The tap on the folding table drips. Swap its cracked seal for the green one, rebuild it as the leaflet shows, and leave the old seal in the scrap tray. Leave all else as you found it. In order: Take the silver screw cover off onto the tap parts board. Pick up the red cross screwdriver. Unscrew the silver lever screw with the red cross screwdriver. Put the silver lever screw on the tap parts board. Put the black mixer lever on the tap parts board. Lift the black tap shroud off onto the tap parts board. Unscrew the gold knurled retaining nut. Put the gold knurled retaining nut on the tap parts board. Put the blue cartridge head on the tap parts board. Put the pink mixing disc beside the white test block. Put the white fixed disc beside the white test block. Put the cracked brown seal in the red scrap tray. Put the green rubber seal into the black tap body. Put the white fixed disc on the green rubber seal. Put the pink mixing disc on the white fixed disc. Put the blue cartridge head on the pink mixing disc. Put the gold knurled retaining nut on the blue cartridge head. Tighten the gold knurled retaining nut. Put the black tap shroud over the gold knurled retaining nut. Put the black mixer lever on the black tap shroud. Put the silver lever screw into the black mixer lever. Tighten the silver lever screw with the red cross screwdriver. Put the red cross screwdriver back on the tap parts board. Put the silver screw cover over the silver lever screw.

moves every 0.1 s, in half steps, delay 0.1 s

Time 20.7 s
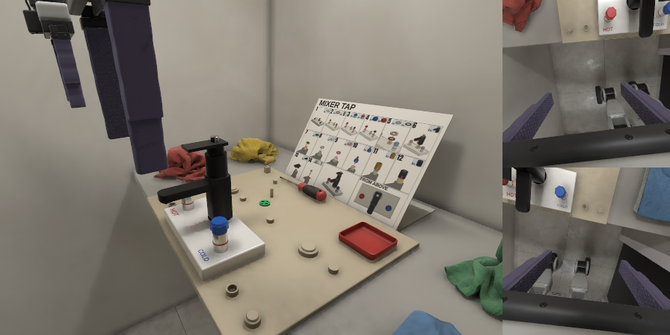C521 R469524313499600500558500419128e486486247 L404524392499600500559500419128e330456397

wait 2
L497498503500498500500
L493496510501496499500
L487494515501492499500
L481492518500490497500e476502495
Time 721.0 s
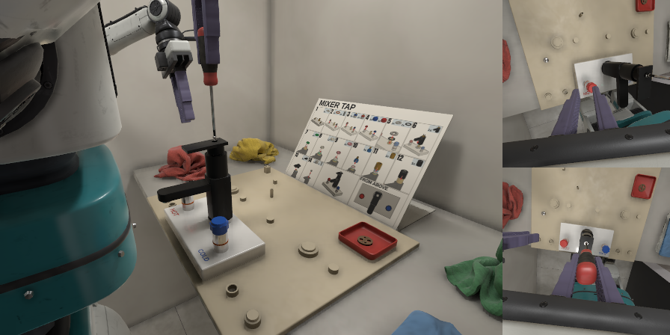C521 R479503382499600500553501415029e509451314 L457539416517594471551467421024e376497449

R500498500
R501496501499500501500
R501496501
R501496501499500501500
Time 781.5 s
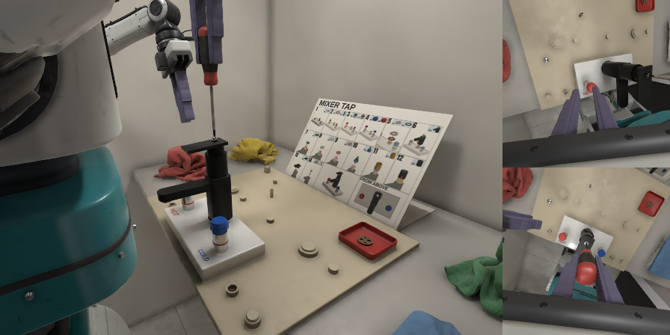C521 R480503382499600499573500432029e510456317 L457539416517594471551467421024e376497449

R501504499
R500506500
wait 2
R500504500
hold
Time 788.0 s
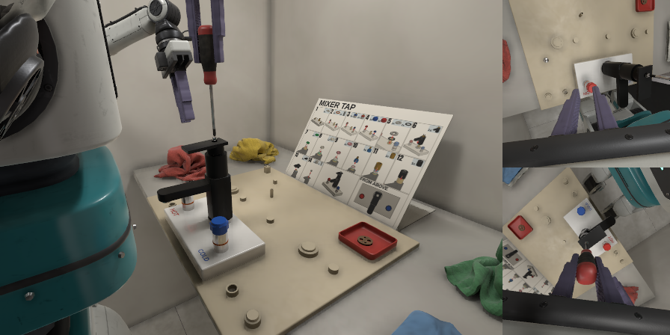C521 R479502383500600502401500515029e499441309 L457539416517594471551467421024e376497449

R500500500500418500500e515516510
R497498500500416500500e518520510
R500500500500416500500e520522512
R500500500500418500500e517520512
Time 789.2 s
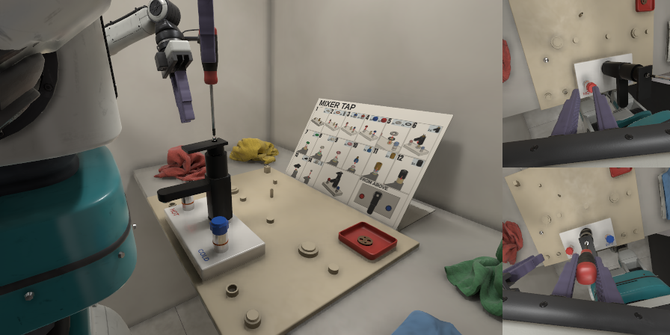C521 R479502382498600500520500402029e510454316 L457539416517594471551467420024e376497449

R499500501499418499500e494498503
R499500501500416500500e496500504
R500500500500436500500
R501500499500470500500e499498499
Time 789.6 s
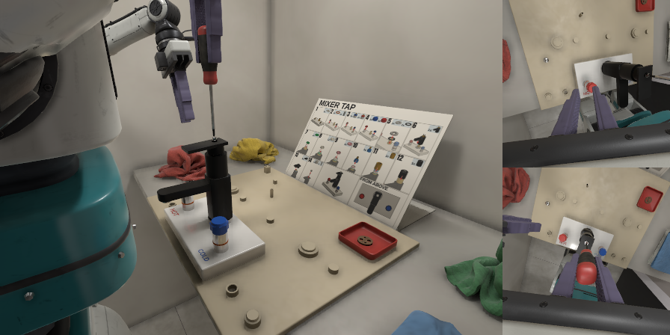C521 R480503382498600499573500432029e510456317 L457539416517594471551467421024e376497449

R500498500
hold
hold
hold
R500502500
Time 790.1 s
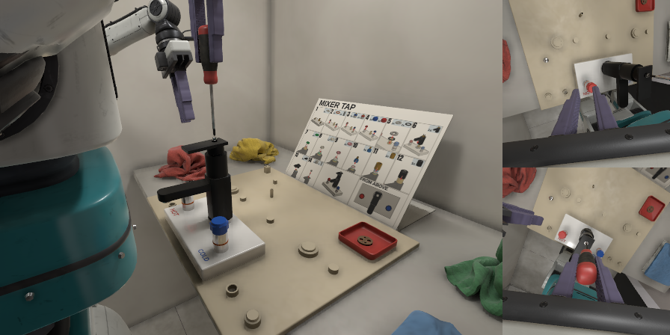C521 R480502382499600499578500437029e510455317 L457539416517594471551467421024e376498449

R500504500
R500504500
R500504500
R500506500
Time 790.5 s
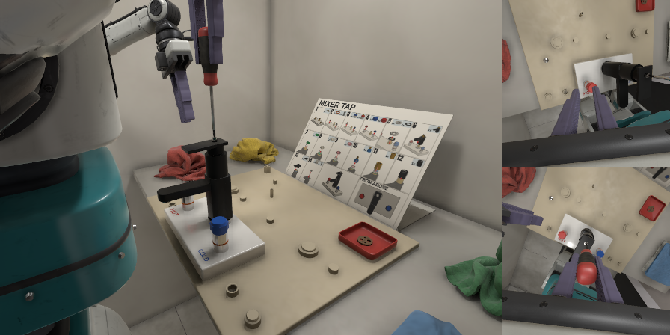C521 R480503382499600499578500437029e510456317 L457539416517594471551467421024e376498449

R501506501
hold
hold
R500506500
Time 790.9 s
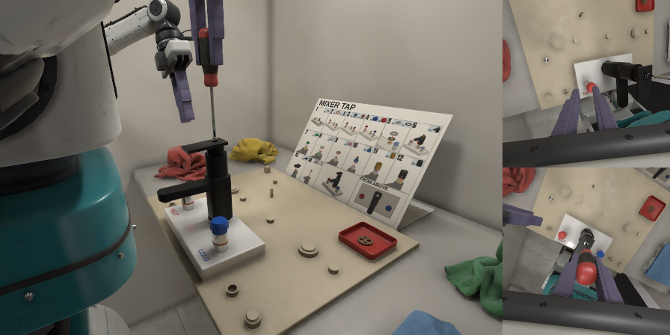C521 R480504382499600499578500437029e510456317 L457539416517594471551467420024e376498449

hold
R500504500
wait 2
R500506500
hold
R501508501
R500508500500512500500
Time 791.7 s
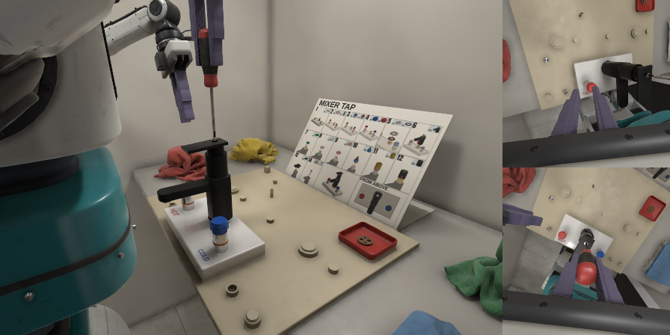C521 R480504382499600499578500437029e511456317 L457539416517594471551467420024e376498449

R500508500500532500500
R500508500500546500500
R500508500500552500500
R500508500500554500500
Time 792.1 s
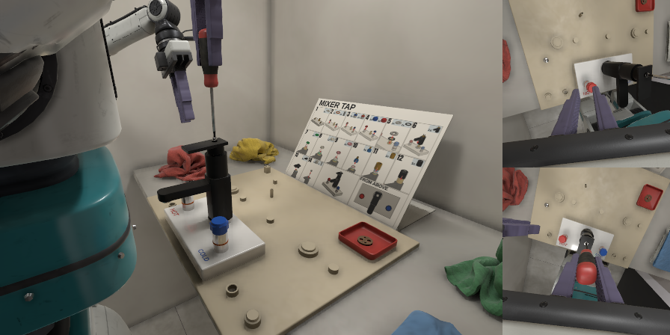C521 R480504382498600499563501422029e510455316 L457539416517594471551467420024e376498449

R500508500500552500500
R497508503499552499500
R501508504497554500500
R500508500500552500500
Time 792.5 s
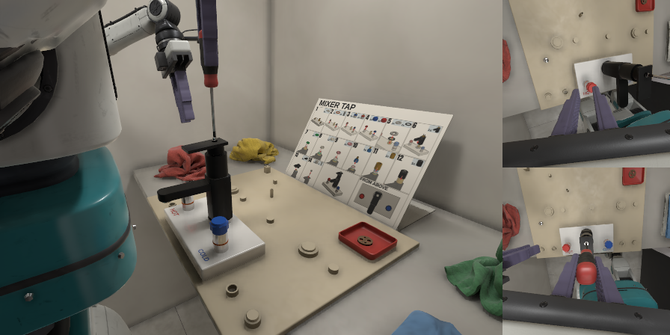C521 R479504382499600500528500404029e509453315 L457539416517594471551467420024e376498449

R500508500500552500500
R500508500500554500500
R500510500500554500500
R500510500500552500500
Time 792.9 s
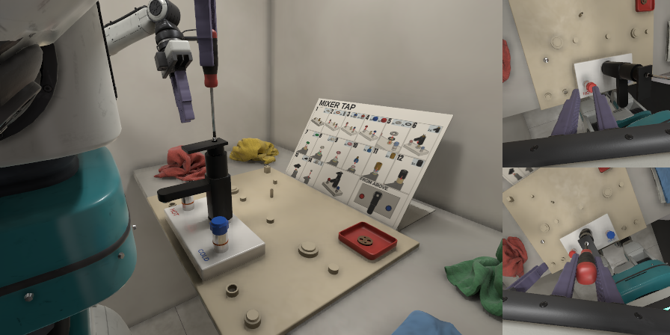C521 R479504382498600500488500401029e508450314 L457539416517594471551467420024e376498449

R500508500500552500500
R500508500500552500500
R500508500500552500500
R503508503499554501500
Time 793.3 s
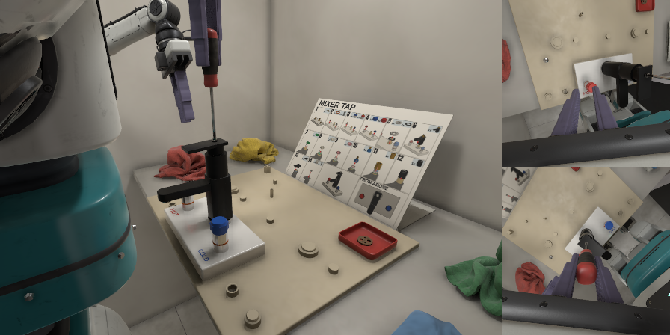C521 R479504382499600501450501413029e506448312 L457539416517594471551467420024e376498449

R503508503499554501500
R499508501499552499500
R499510501499552499500
R500508500500552500500
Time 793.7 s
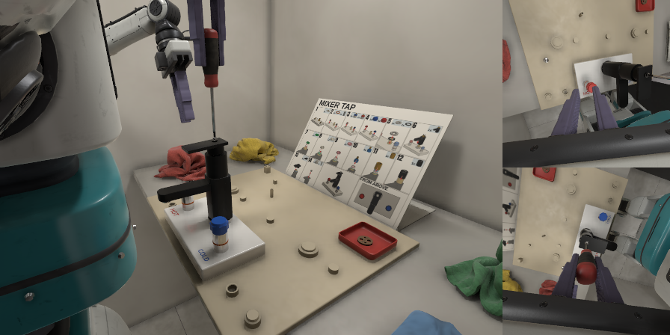C521 R479504382499600501420500440029e504446311 L457539416517594471551467420024e376498449

R500510500500554500500
R500510500500554500500
R499508501499552499500
R499508501499552499500
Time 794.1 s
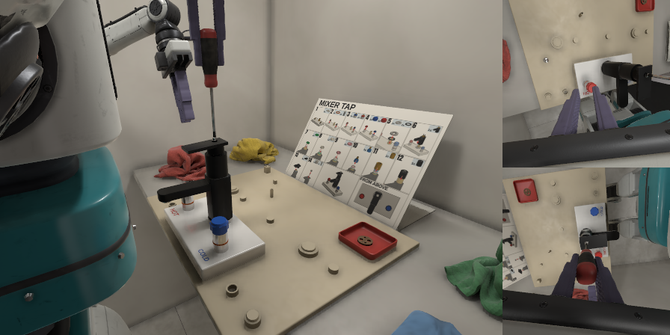C521 R479504383499600502403500476029e501443310 L457539416517594471551467420024e376498449

R500510500500552500500
R500510500500552500500
R500508500500554500500
R500508500500554500500
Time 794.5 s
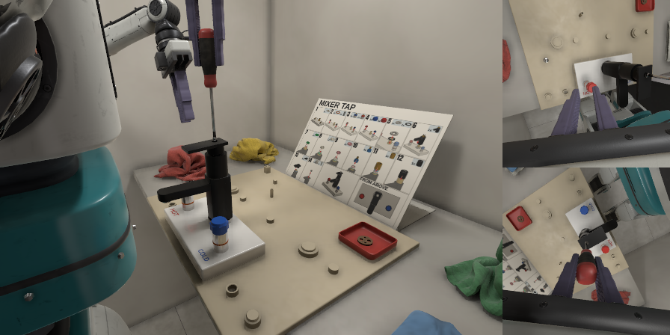C521 R479504383500600502401500515029e498441309 L457539416517594472551467420024e376498449

R500510500500552500500
R500510500500552500500
R501508501499552501500
R500504503497538500500
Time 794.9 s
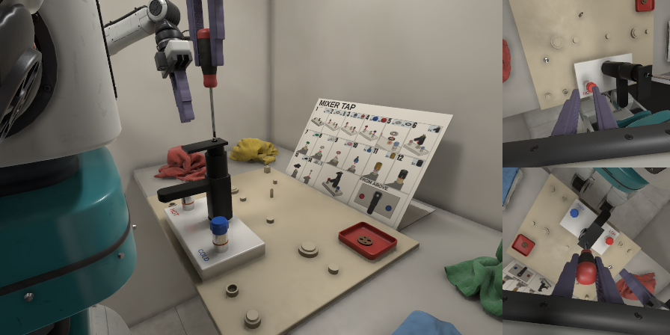C521 R479504383501600502415500553029e495438308 L457539416517594471551467420024e376498449

R499498501499514499500
R500498500500498500500
R500498500500492500500
R500498500500492500500
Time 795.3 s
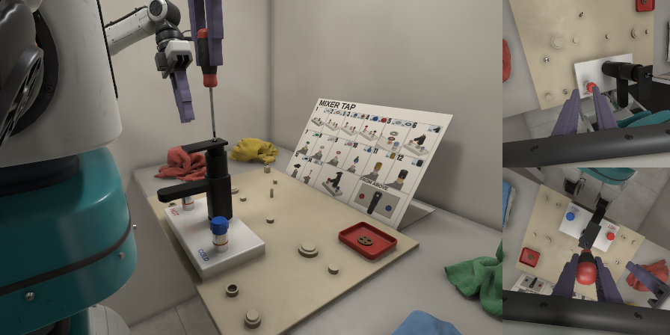C521 R479504383501600501424500565029e493438309 L457539416517594471551467421024e376498449

R500496500
R500494500
R500494500
hold
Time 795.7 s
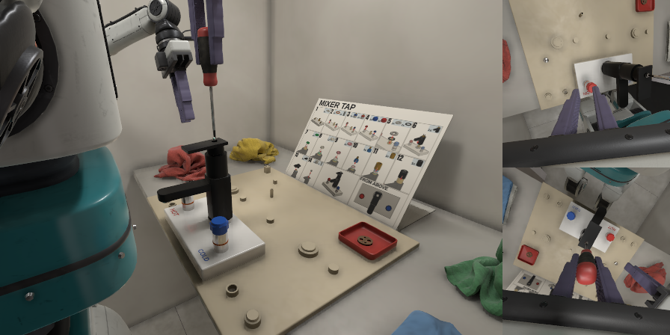C521 R479503383501600501422500562029e493438309 L457539416517594471551467420024e376498449

hold
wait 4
R500498500
R500498500500480500500
R500498500500446500500
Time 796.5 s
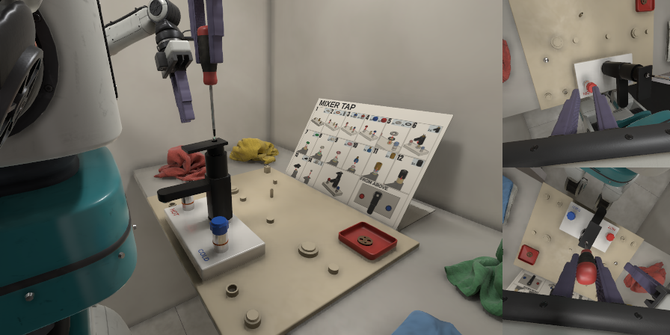C521 R479503383501600501422500562029e493438309 L457539416517594471551467421024e376498449

R501500499501424501500
R500500497501418501500
R499500499500418500500
R497500500500418500500e517516509
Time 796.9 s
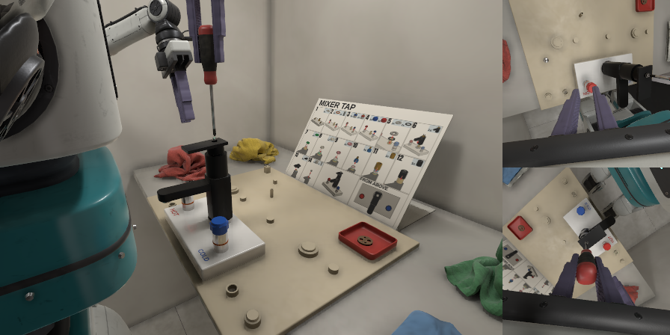C521 R479502383500600502401500516029e499441309 L457539416517594471551467421024e376498449

R499500499500418500500
R500500500500416500500
R500502500500416500500
R501500501499418501500
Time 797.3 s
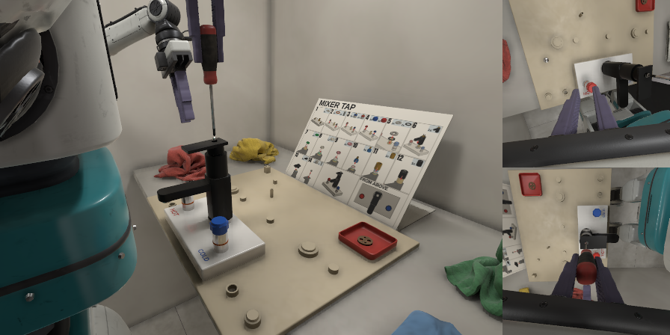C521 R479502382500600502411500454029e504445311 L457539416517594471551467421024e376498449

R499500499500418500500
R499500501500416500500e511516509
R500498500500416500500
R499500499500418500500
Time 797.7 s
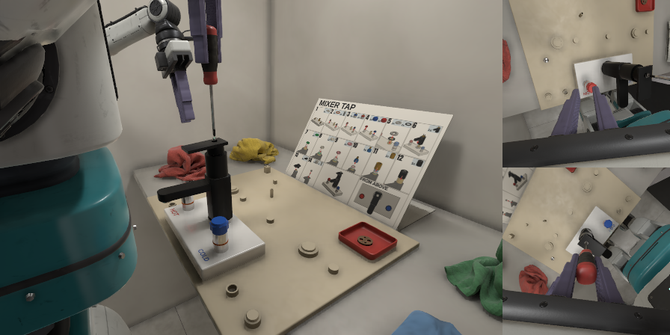C521 R479502382499600501457500410029e507450314 L457539416517594471551467420024e376498449

R500500500500418500500
R500500500500416500500
R500500500500416500500
R499500501499418499500e500506506
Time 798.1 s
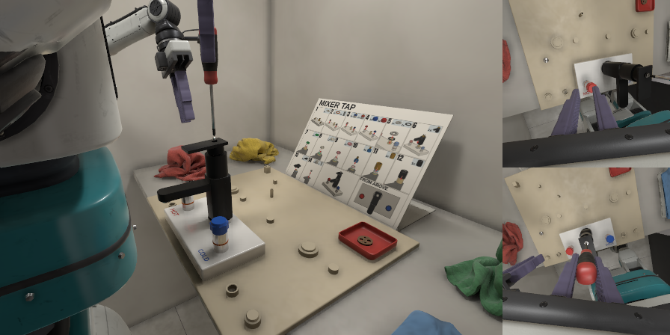C521 R479502382498600500519501402029e510455316 L457539416517594471551467420024e376498449

R501500499500418500500e494494500
R501500499500416500500
R500500500500436500500e500500500
R500500500500470500500
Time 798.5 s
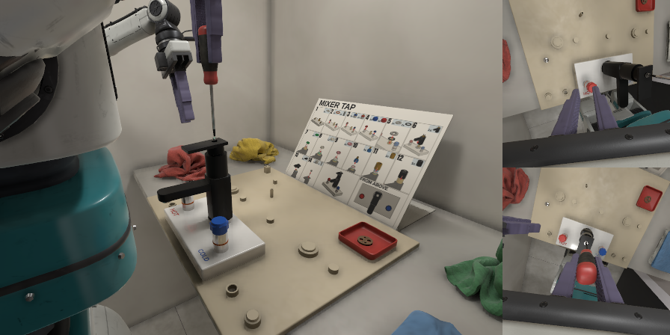C521 R480503382498600499574500433029e510456317 L457539416517594471551467421024e376498449

hold
R500500500
hold
R500500500500500500500
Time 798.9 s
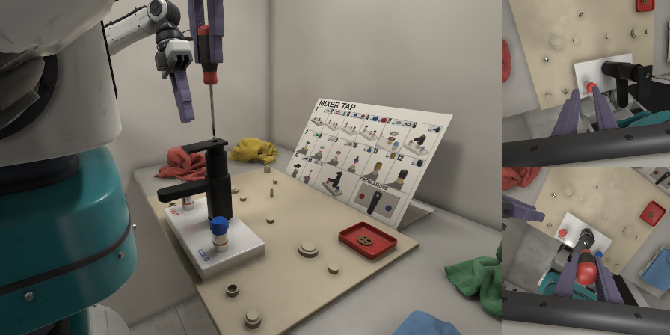C521 R480503382499600499582500443029e510456317 L457539416517594471551467420024e376497449

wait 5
R501500501
hold
hold
R499498501
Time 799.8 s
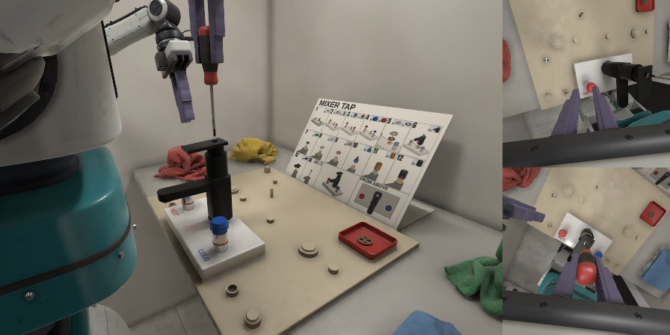C521 R480503382499600499582500443029e510456317 L457539416517594471551467421024e376497449

hold
hold
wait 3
R500500497
hold
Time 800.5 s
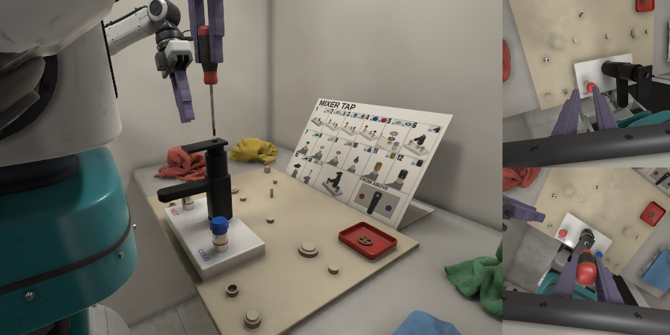C521 R480503382499600499582500443029e510456317 L457539416517594471551467421024e376497449

hold
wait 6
R500502500
R500504500
R501506501
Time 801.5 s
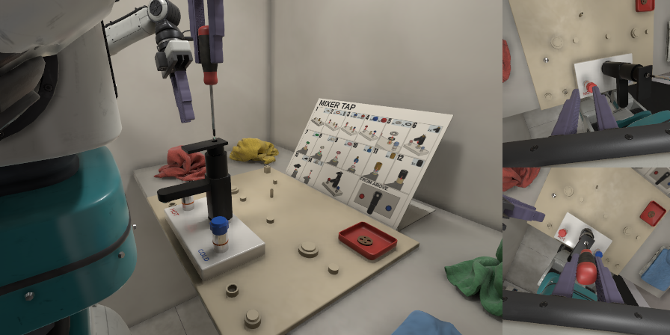C521 R480503382499600499582500443029e510456317 L457539416517594471551467421024e376497449

R501506501
R500504500
R500504500
R500506500
hold
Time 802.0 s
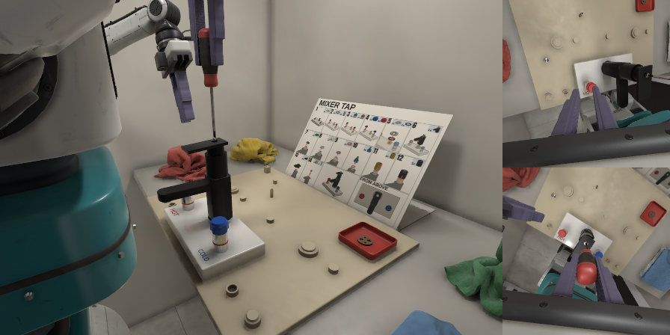C521 R480504382499600499582501443029e511456317 L457539416517594471551467420024e376497449

hold
R500504500
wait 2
R500506500
R500508500
hold
R500508500500512500500
R500508500500532500500
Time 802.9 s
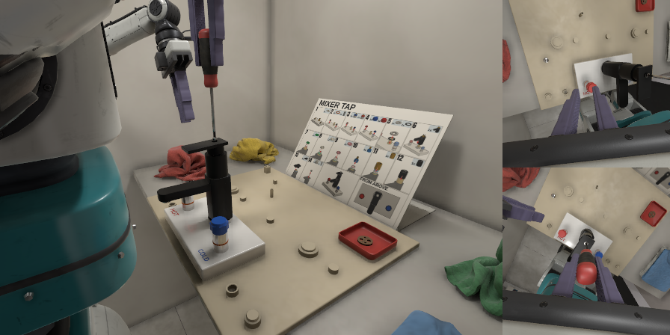C521 R480504382499600499582501442029e511456317 L457539416517594471551467420024e376497449

R500508500500546500500
R500508500500552500500
R497508503499554499500
R498508504497552500500
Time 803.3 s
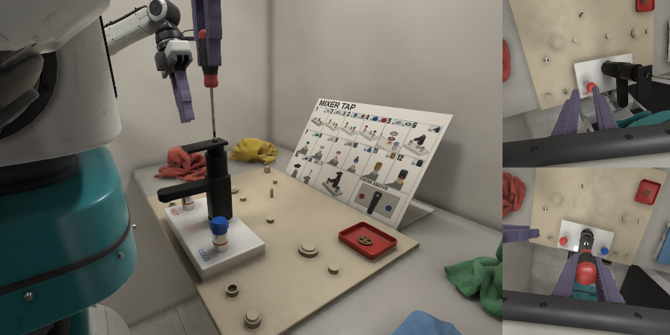C521 R480504382498600500557501418029e510455316 L457539416517594471551467420024e376497449

R500508500500552500500
R500508500500552500500
R500508500500552500500
R500508500500554500500
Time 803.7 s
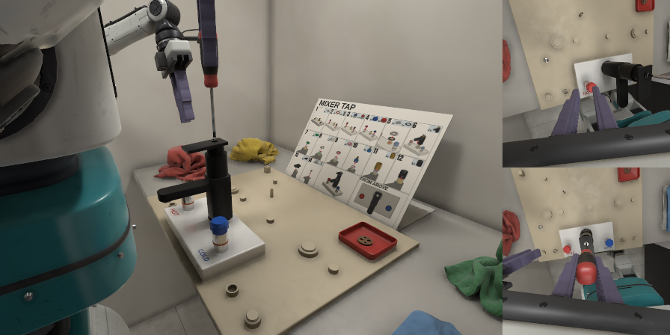C521 R479504382498600500520500402029e509452315 L457539416517594472551467420024e376497449

R500508500500554500500
R500508500500552500500
R500510500500552500500
R500510500500552500500
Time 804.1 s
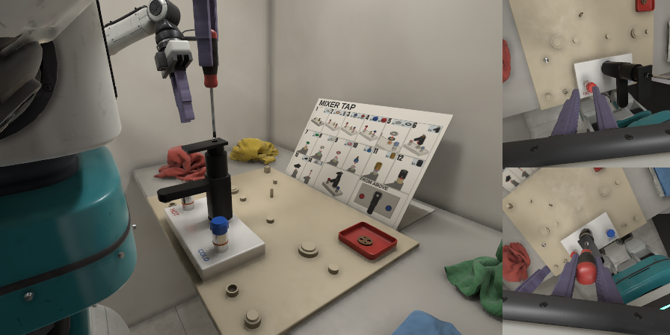C521 R479504382499600501480500402029e507450314 L457539416517594471551467420024e376497449

R500508500500552500500
R501508501499554501500
R501508501499554501500
R500508500500552500500
